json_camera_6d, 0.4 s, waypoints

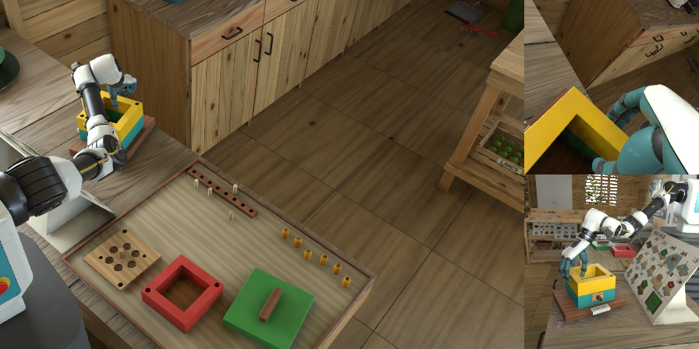R -467 -239 1771, -10 72 69, 15 -67 72, 41, tips 15 19 124, 24 75 125, 6 75 126, -10 40 66, -22 39 59. Base. Camera 1288, 10 -69 -72
{"arm": {"position": [-0.467, -0.239, 1.771], "rotation": [-0.983, -0.178, 0.043, 0.153, -0.675, 0.722], "gripper": 0.041, "thumb": [0.015, 0.019, 0.124], "index": [0.024, 0.075, 0.125], "middle": [0.006, 0.075, 0.126], "ring": [-0.010, 0.040, 0.066], "little": [-0.022, 0.039, 0.059]}, "base": [0.000, 0.000, 0.000]}

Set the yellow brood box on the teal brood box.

{"arm": {"position": [-0.463, -0.274, 1.732], "rotation": [-0.983, -0.178, 0.042, 0.153, -0.675, 0.722], "gripper": 0.040, "thumb": [0.015, 0.019, 0.124], "index": [0.024, 0.073, 0.125], "middle": [0.005, 0.076, 0.126], "ring": [-0.010, 0.040, 0.066], "little": [-0.022, 0.039, 0.059]}, "base": [0.001, 0.000, 0.000]}
